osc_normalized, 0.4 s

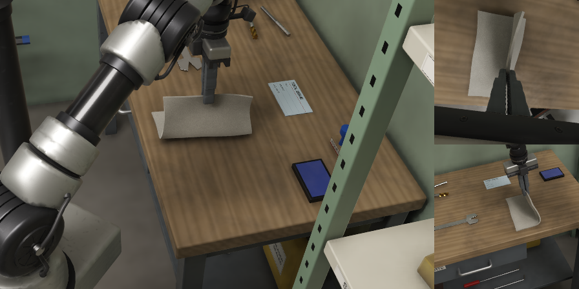R 26 607 931, 8 -8 -99, 70 -71 11, 4. Camera 458 -349 1868, -26 64 -72, 88 47 9

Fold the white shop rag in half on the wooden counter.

[-0.141, 0.140, -0.184, -0.129, -0.121, -0.003, 1.00]
